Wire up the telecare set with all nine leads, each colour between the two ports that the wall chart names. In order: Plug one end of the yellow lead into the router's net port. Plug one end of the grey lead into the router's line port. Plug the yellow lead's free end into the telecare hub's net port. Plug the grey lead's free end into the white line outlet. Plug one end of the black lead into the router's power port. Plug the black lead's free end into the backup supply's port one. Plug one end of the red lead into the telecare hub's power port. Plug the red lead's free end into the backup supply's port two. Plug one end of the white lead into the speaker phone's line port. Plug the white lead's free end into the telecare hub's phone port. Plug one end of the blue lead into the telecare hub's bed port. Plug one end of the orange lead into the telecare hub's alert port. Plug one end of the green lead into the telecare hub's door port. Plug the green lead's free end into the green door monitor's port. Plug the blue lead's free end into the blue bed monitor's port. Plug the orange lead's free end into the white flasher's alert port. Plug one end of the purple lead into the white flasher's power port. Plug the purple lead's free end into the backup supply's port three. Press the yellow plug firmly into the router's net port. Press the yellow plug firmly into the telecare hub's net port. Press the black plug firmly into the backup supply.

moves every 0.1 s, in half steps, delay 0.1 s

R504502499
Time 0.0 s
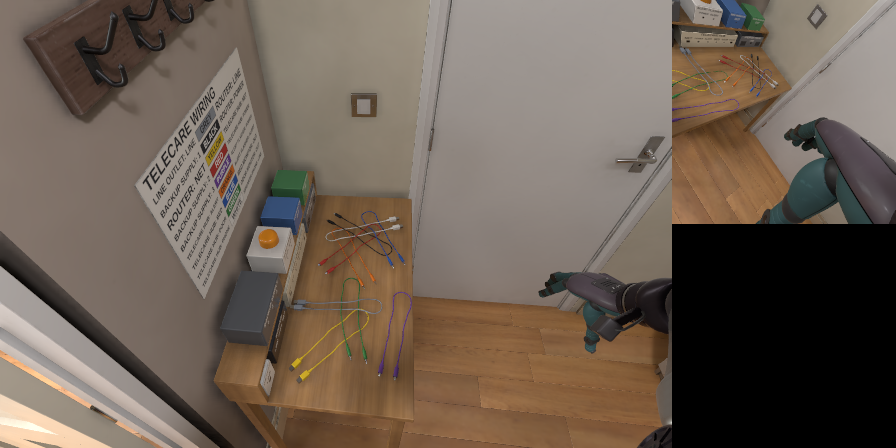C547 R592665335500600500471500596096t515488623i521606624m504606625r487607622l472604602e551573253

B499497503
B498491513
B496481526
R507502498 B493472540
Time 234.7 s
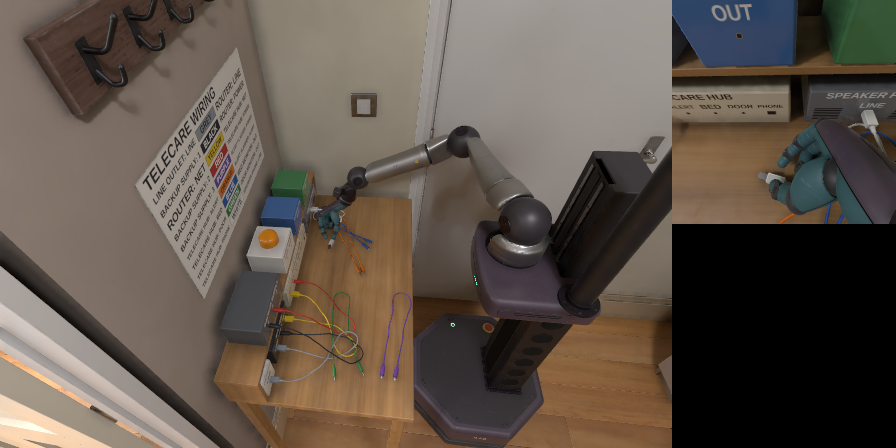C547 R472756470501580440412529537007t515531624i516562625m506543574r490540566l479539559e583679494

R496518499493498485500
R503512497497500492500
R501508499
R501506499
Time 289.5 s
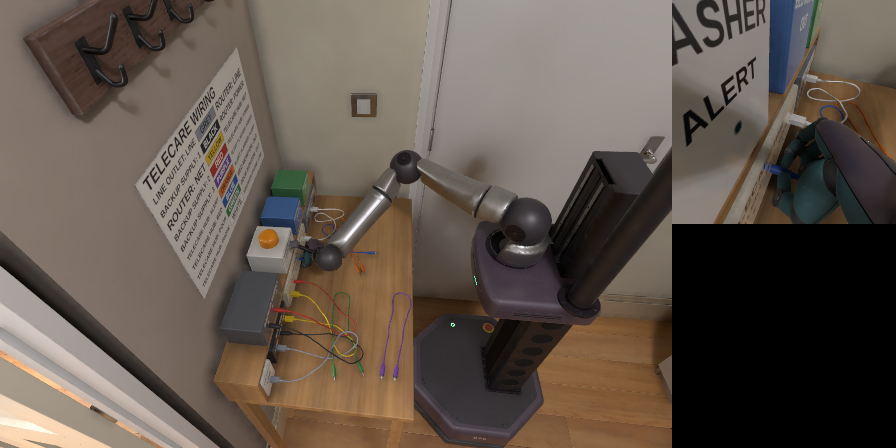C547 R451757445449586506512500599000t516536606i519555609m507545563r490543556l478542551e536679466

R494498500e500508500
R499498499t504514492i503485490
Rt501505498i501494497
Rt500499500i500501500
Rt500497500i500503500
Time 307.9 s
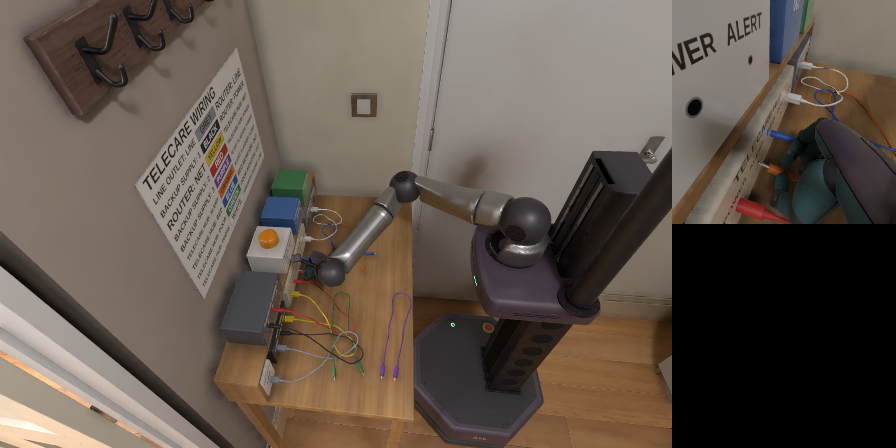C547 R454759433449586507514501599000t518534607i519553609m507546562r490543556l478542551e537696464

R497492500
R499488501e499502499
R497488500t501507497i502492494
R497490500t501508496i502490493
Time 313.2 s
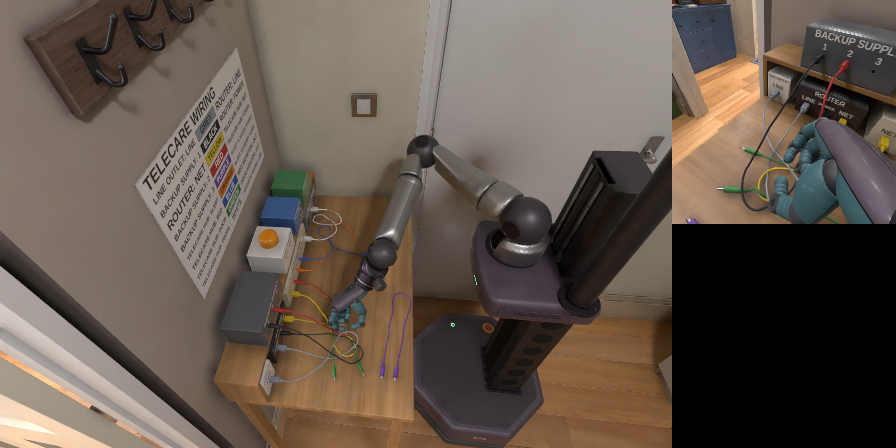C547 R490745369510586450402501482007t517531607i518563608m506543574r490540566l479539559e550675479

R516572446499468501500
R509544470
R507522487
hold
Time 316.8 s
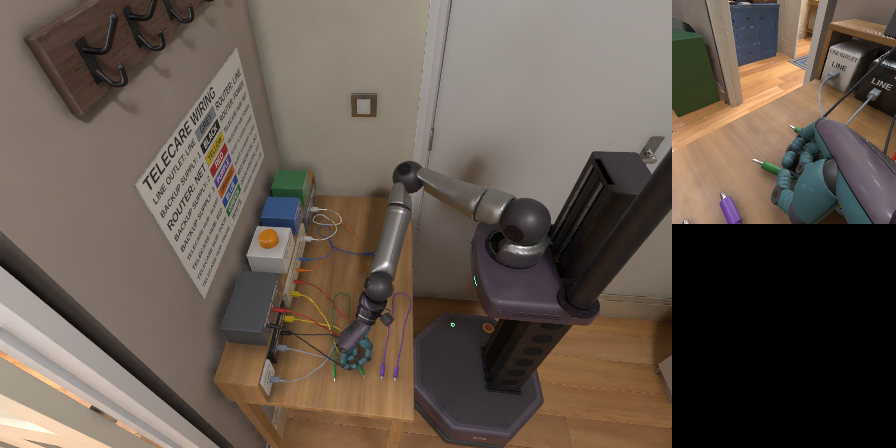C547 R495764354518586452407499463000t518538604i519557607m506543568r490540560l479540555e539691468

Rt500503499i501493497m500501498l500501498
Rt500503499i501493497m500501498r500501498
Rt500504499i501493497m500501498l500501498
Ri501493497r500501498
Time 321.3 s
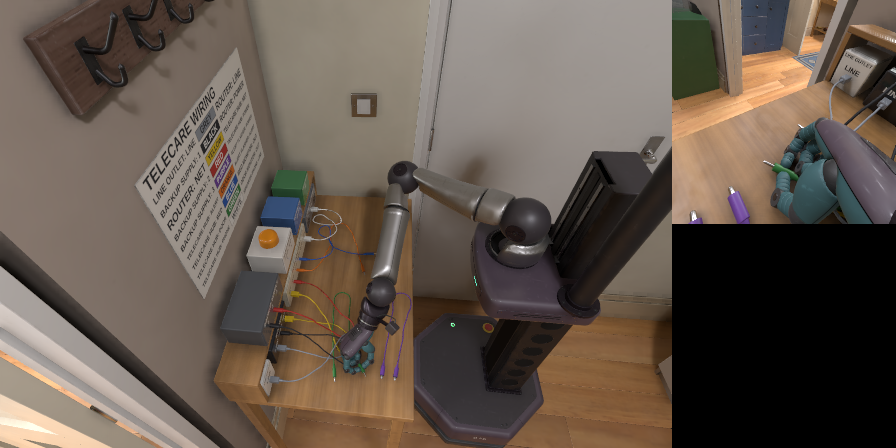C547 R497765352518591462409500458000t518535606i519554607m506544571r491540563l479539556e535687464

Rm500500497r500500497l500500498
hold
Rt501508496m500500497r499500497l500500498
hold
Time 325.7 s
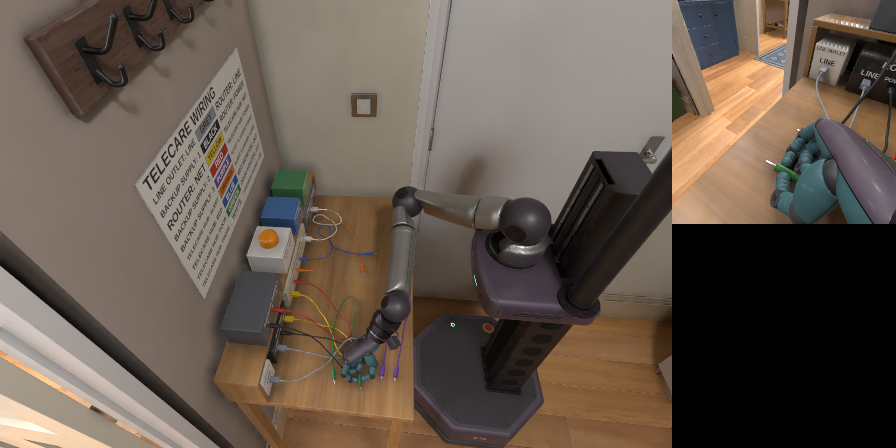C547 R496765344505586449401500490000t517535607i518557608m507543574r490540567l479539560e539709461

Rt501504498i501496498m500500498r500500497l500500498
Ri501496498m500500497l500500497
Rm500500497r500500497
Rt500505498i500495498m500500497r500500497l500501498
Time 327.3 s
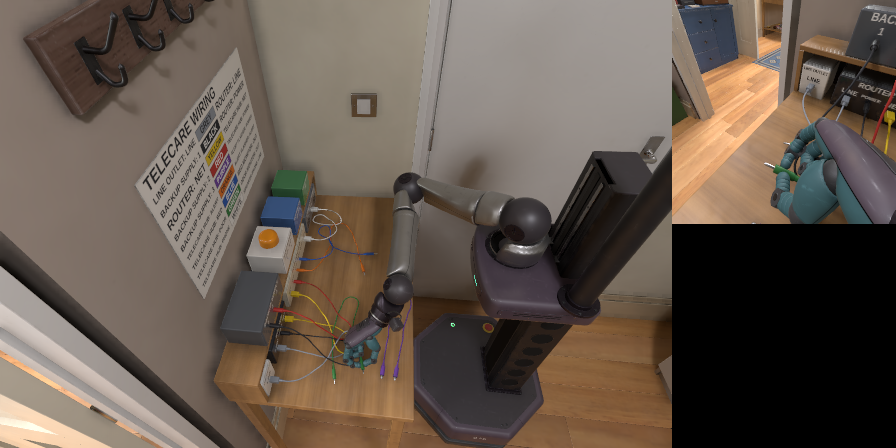C547 R497749350505585448400500490000t517535606i519555608m507545563r490542556l478541551e540700466

R505404538490500499500t501509496i502492495e533432546
R505436524493500499500t501510495i502491494r500501500e525460529
R502466513494500500500t501506497i501494496r500501499e516478518
R501486504e507494507
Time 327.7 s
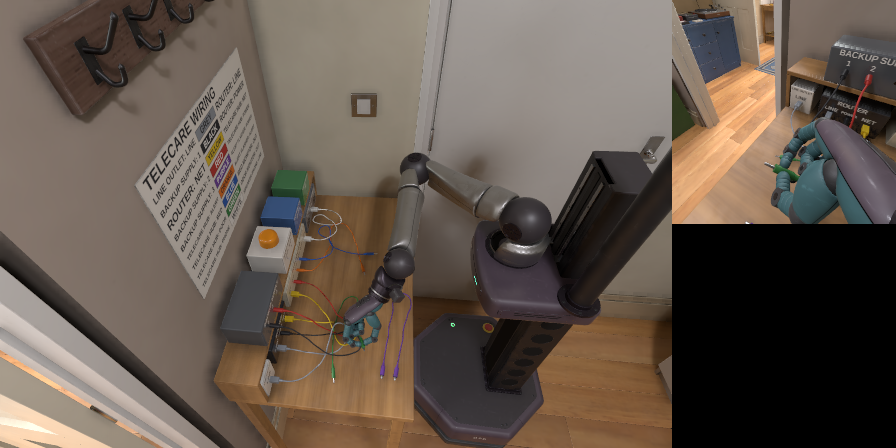C547 R498734356506582444400500490000t517536606i520555608m507545563r490543556l478542551e545688474

hold
hold
hold
hold
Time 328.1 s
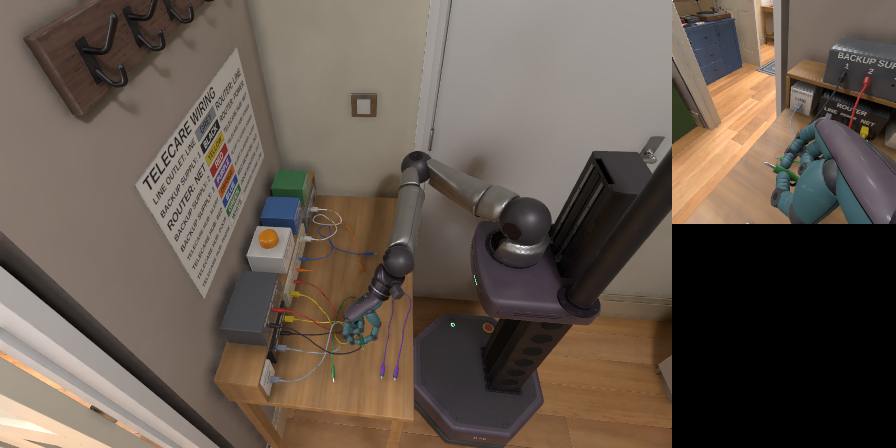C547 R498733356506582443401500490000t517536606i519555608m507545563r490543556l478542551e546687475

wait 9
R503496500
R503478503496500499500
R504456504490500499500
R504420507479500499500e530480526
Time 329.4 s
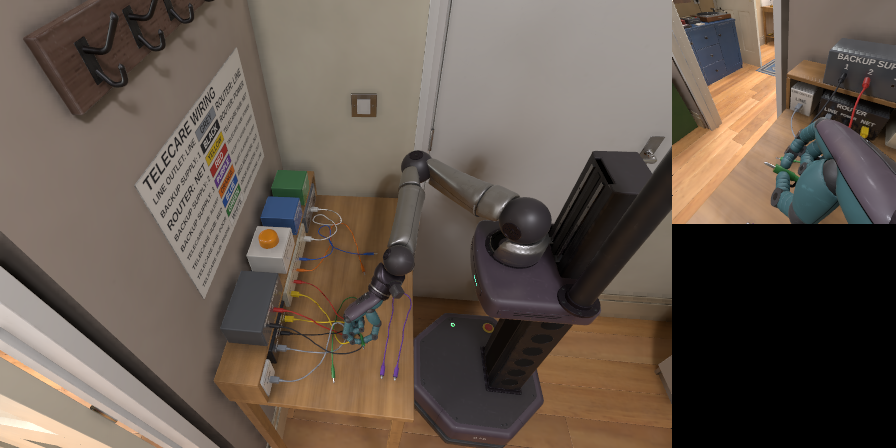C547 R498731356506581442401500490000t517536606i519555608m507545563r490543556l478542551e546687475

R506394506469500498500e540482533
R503372506457500495500e547488534
R504364504450500494500e549498533
R504362504445500494500t501507497i502493496e549510530
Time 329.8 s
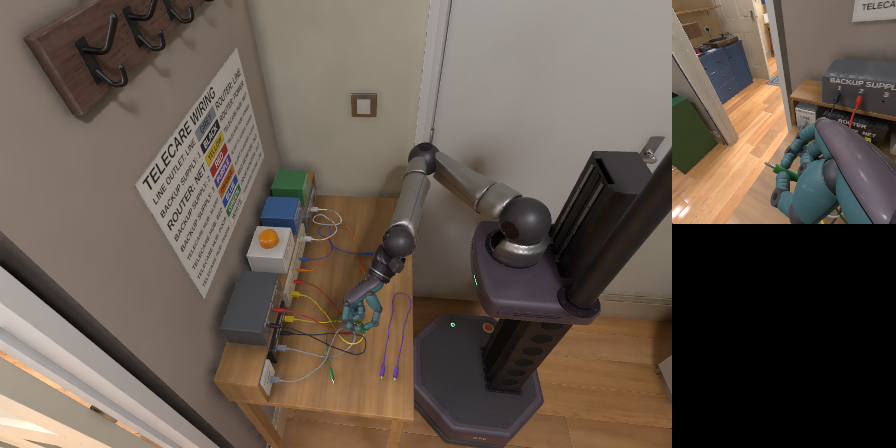C547 R498714356508569428401500490000t518536606i519555608m507545563r490543556l478542551e552683480

R506360503443502495500t501508496i502491495e541524523
R506358503442502494500t501510495i502490494e531532514
R507358501442504494500t501511494i501489493e520540505
R504358501443508495500t501512493i499488492e510544501
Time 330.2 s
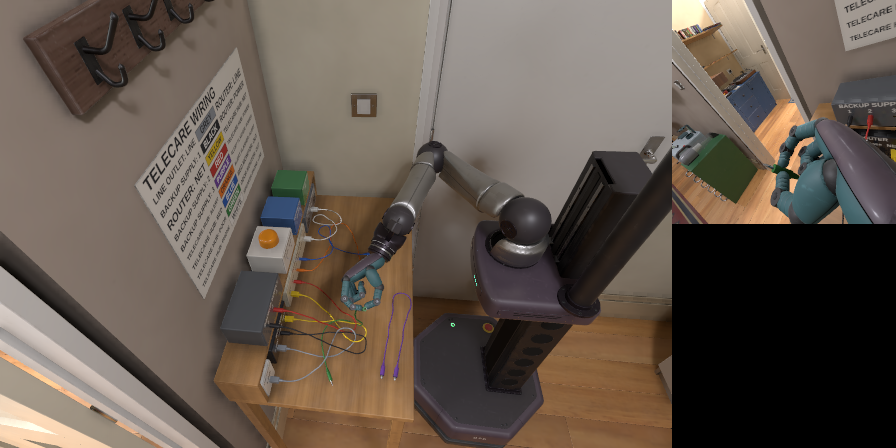C547 R499689356509542410400501491000t517535607i524554609m507545563r490543556l478542551e559686484

R506360500448510497500t503513493e493546487
R504360499452514498500t502511494i502490493e478546482
R504362499458518501500t502512493i502489492e461540468
R504362499466522501500t502513493i502488492e448518464
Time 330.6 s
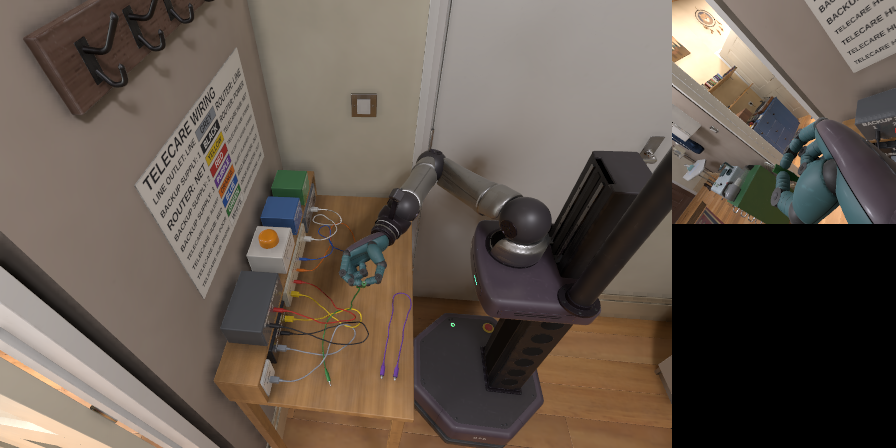C547 R499664356503514401400501497000t517536606i521554609m507545563r490543556l478542551e559692483

R506360500473524502500t502511494i499489493e440488462
R506358500482528502500t502513493i500488492e437444464
R503358500490530502500e441408471
R503358500496532501500
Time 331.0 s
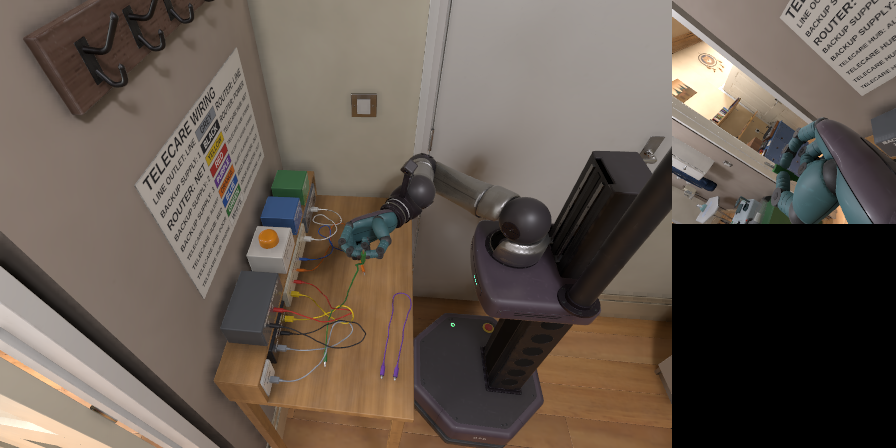C547 R499641356489500401401500511000t517536606i520554609m507545563r490543556l478542551e550691477

R506358500497532500500e460364467
R508356500499534501500e472356465
R509356503499534501500
R510360510499538501500
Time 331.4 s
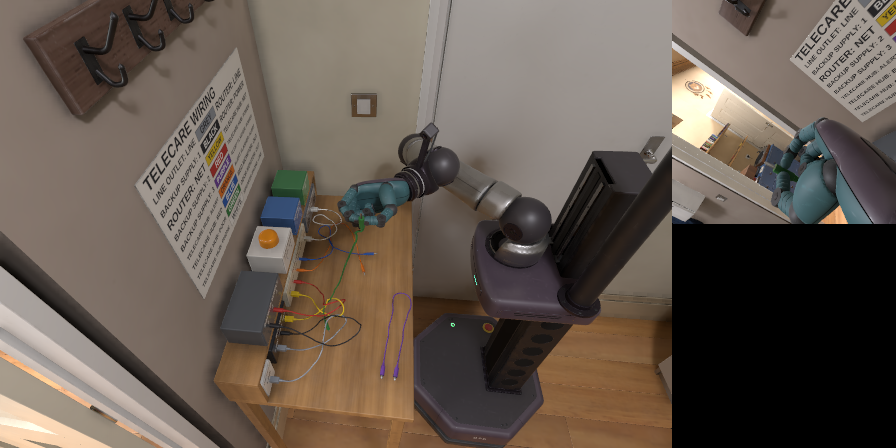C547 R498617356470499405405500530000t517536607i519555609m507545563r490543556l478542551e543669472

R512370522499540501500
R513404535499538501500
R512442545500532500500e530436492
R508476535500522500500
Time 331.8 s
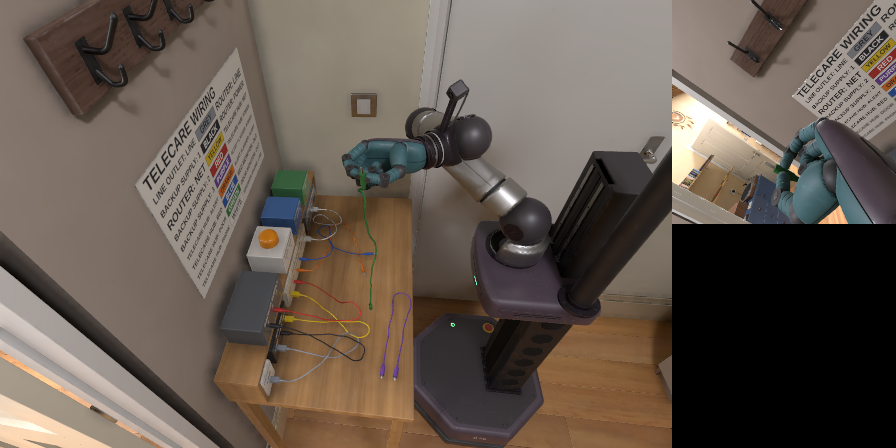C547 R499597360450498413413500550000t517536607i519555609m507545563r490543556l478542551e545646467

R505490521t502509495i501491494
Rt502506497i500494496
hold
hold
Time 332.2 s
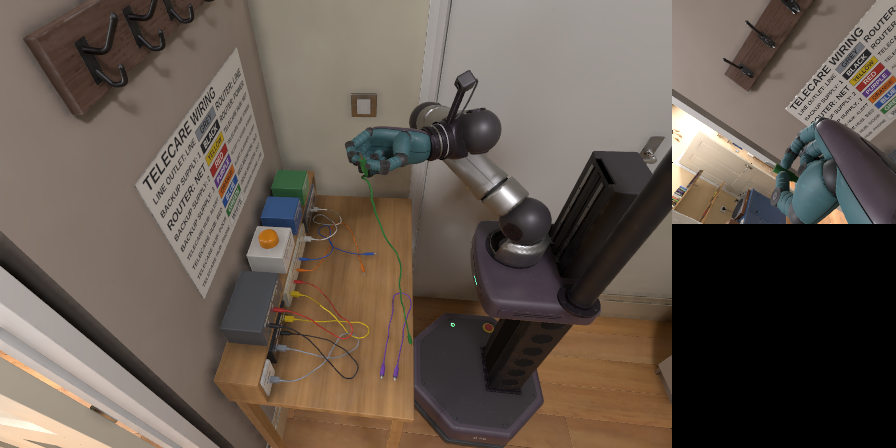C547 R499595364444498417417500556000t518536607i519554608m507545563r490543556l478542551e548642467

Ri501495497
hold
hold
R504500501
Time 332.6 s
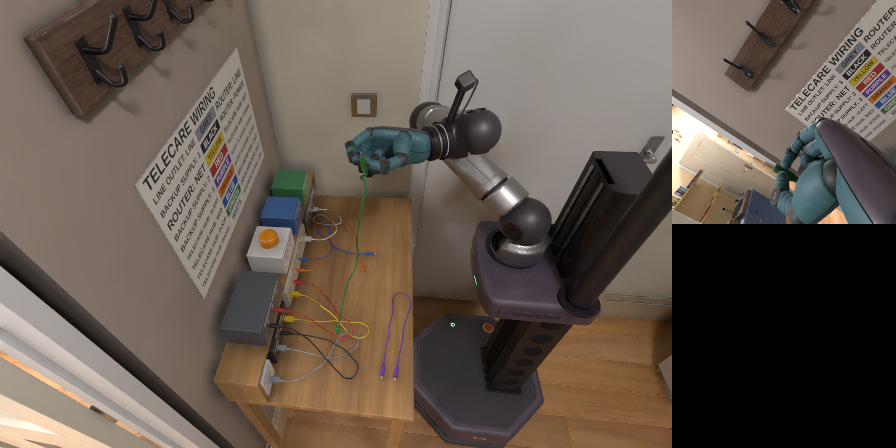C547 R499595364444498417417500556000t518536606i519555608m507545563r490543556l478542551e548642467

hold
hold
hold
hold
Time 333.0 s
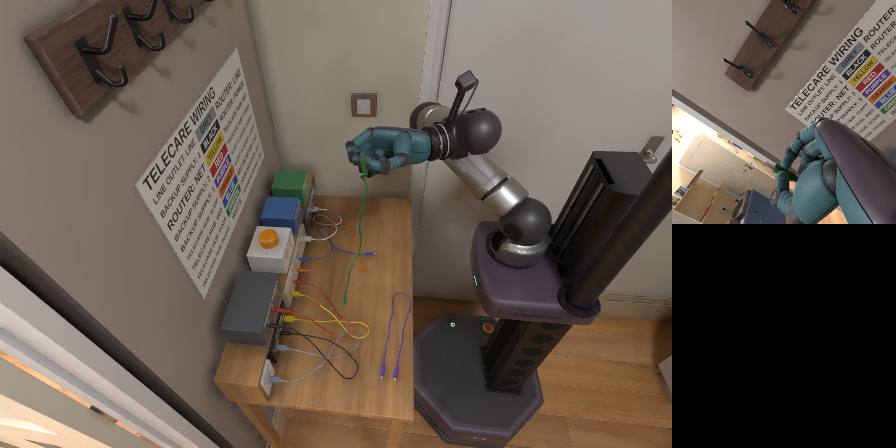C547 R499595364444498417417500556000t518536606i519555609m507545563r490543556l478542551e548642467

hold
hold
hold
hold
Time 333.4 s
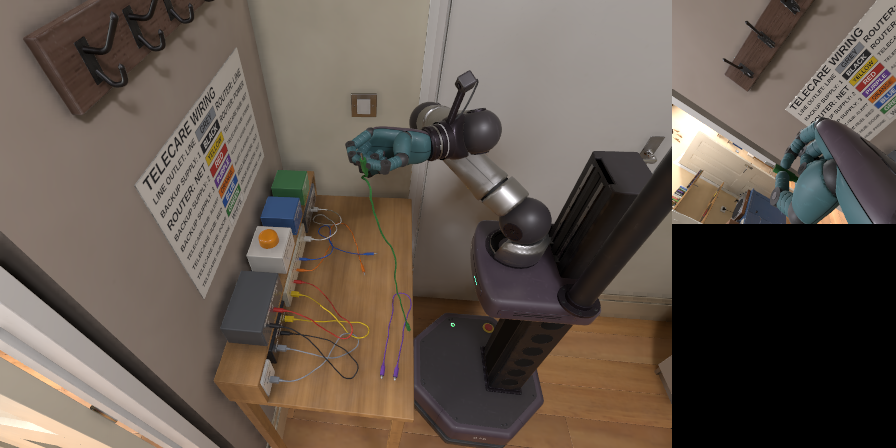C547 R499595364444498417417500556000t518536606i519555609m507545563r490543556l478542551e548642467

hold
hold
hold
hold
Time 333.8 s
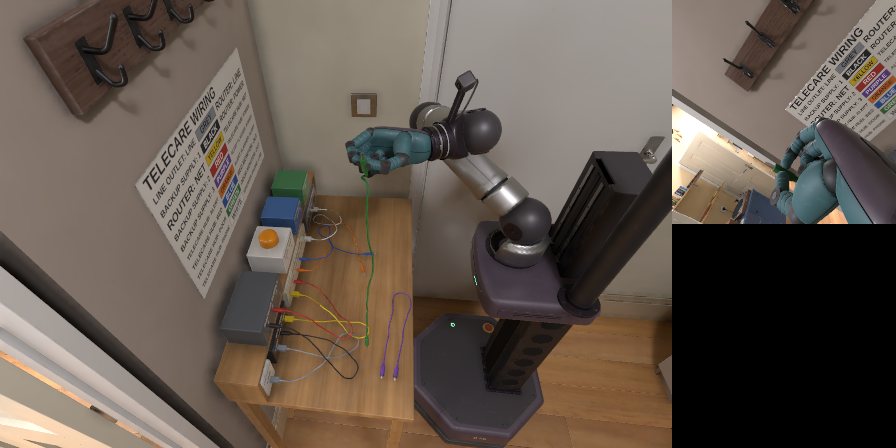C547 R499595364444498417417500556000t518536606i519555609m507545563r490543556l478542551e548642467

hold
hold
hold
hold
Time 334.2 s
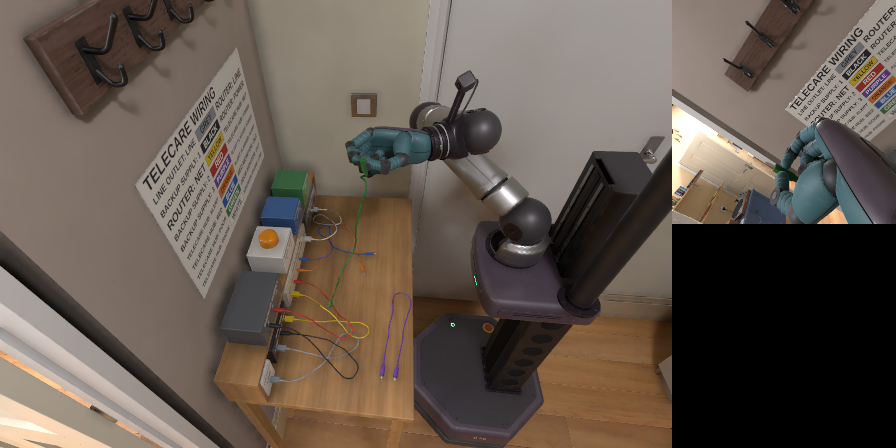C547 R499595364444498417417500556000t518536606i519555609m507545563r490543556l478542551e548642467

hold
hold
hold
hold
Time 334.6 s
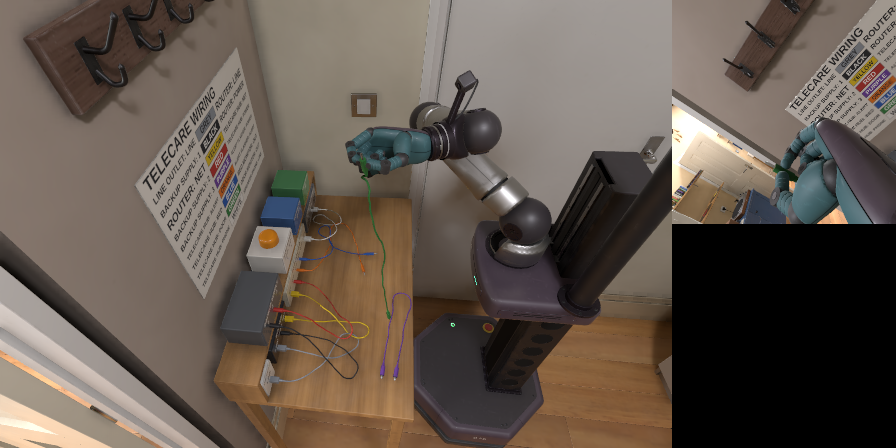C547 R499595364444498417417500556000t518536607i519555609m507545563r490543556l478542551e548642467

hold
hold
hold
Rt499506497i501494496
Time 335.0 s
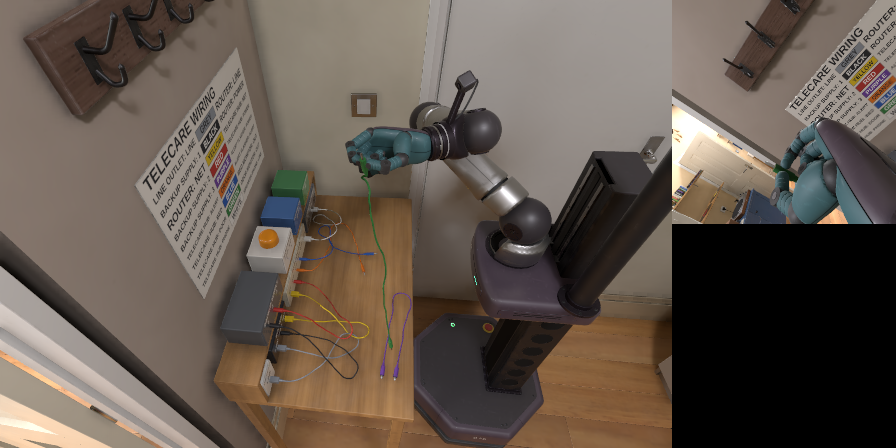C547 R499595364444498417417500556000t518536607i519555609m507545563r490543556l478542551e548642467

hold
hold
hold
hold
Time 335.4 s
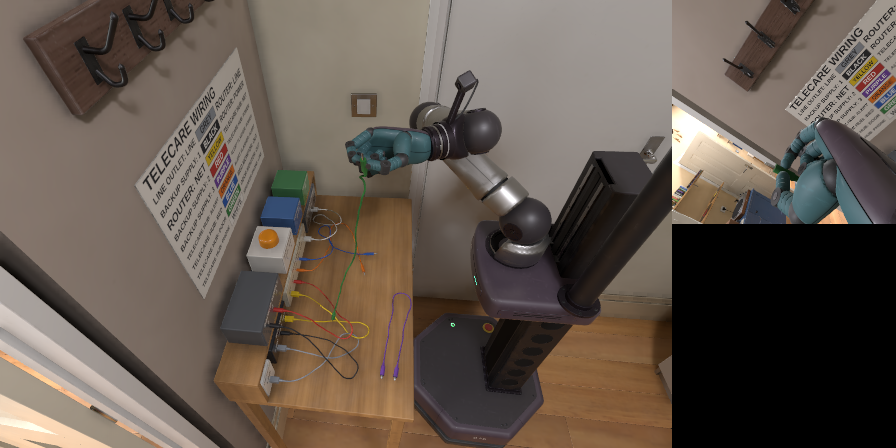C547 R499595364444498417417500556000t517536606i519555609m507545563r490543556l478542551e548642467

hold
hold
hold
hold
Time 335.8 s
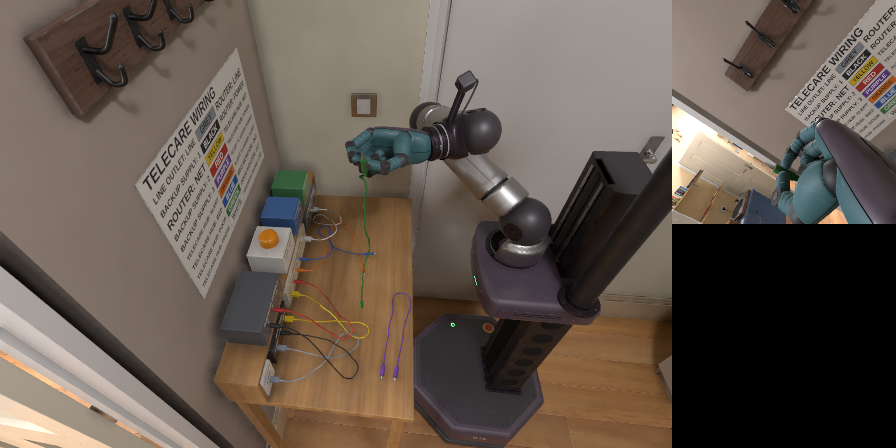C547 R499595364444498417417500556000t517536606i519555609m507545563r490543556l478542551e548642467

hold
hold
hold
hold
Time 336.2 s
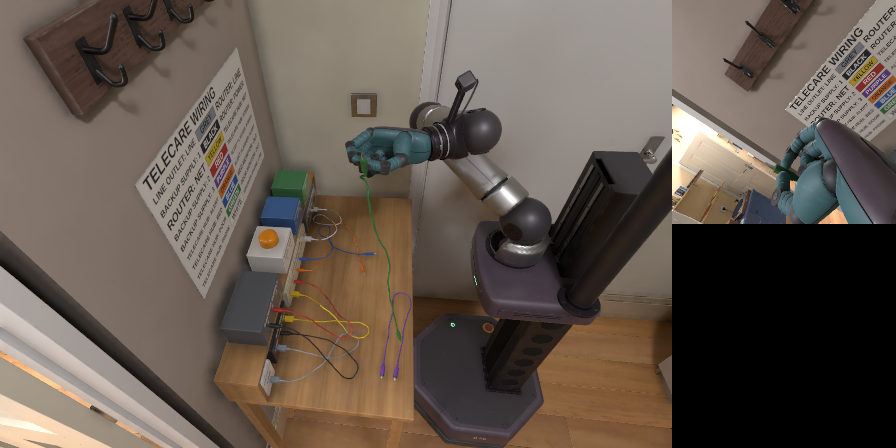C547 R499595364444498417417500556000t517536606i519555609m507545563r490543556l478542551e548642467

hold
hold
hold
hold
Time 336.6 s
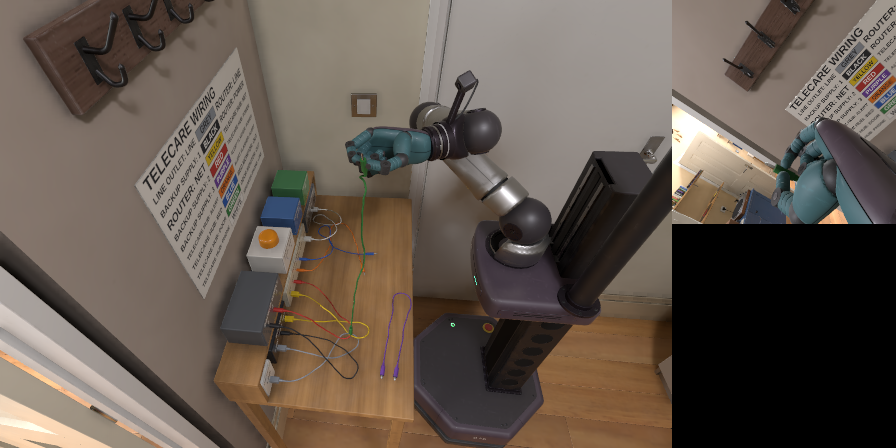C547 R499595364444498417417500556000t517536606i519555609m507545563r490543556l478542551e548642467

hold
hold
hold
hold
